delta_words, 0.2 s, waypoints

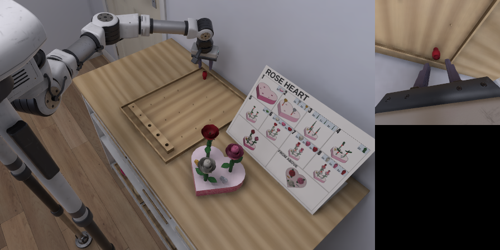R 80 780 1018, 7 97 25, -96 0 28, 38. Base. Camera 858, 0 76 65, 100 0 0

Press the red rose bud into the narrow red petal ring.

R down 19 near 1 tipaway 0 B500500500
